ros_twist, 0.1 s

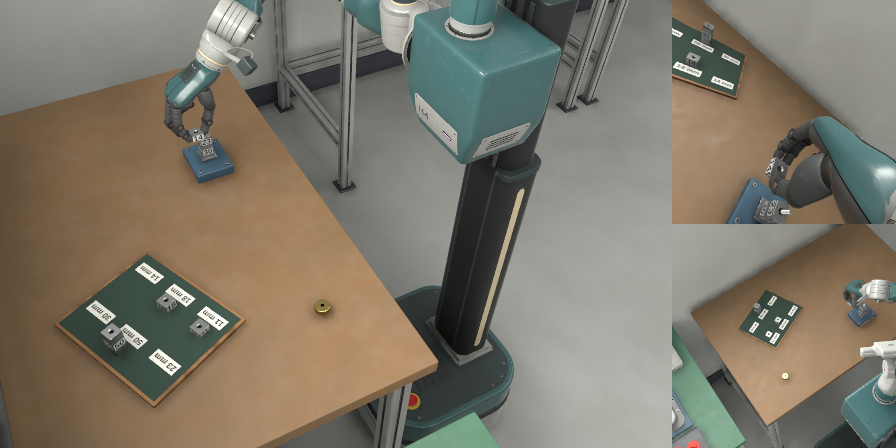R 474 -250 141, 1 0 -100, 100 3 1, 19, tips 16 29 124, 24 63 125, 7 62 126, -11 42 56, -22 42 51. Base. Camera 720 776 975, -33 -60 -73, -89 47 1

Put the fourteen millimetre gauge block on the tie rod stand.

twist: {linear: {x: -0.077, y: -0.160, z: 0.008}, angular: {x: 0.00, y: 0.00, z: 0.00}}
gripper: {position: 0.004}
thumb: {thumb_x: 0.000, thumb_y: 0.000, thumb_z: 0.000}
index: {index_x: 0.000, index_y: 0.000, index_z: 0.000}
middle: {middle_x: 0.000, middle_y: 0.000, middle_z: 0.000}
ring: {ring_x: 0.000, ring_y: 0.000, ring_z: 0.000}
little: {little_x: 0.000, little_y: 0.000, little_z: 0.000}
cmd_vel: {linear: {x: 0.000, y: 0.000}, angular: {z: 0.00}}
